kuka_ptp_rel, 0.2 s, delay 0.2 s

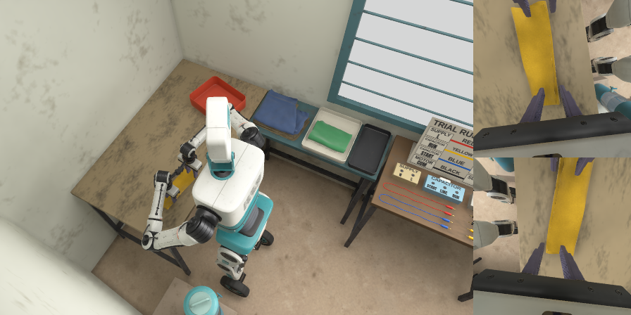R joints 61 37 -83 118 61 -90 -3, 370 -122 847, 7 -1 -100, 99 -13 7, 40. L joints 46 21 -65 107 48 -104 153, 396 60 846, 7 -1 -100, -99 13 -7, 40. Torso joints 409. Base. Camera -357 589 2596, 27 -45 -85, -89 -46 -4

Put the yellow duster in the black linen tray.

R: PTP_REL {A1 -0.70, A2 -0.22, A3 -0.46, A4 -0.79, A5 -0.89, A6 0.79, A7 -0.24}
L: PTP_REL {A1 -0.57, A2 -0.04, A3 -0.41, A4 -0.80, A5 -0.71, A6 1.00, A7 -0.40}
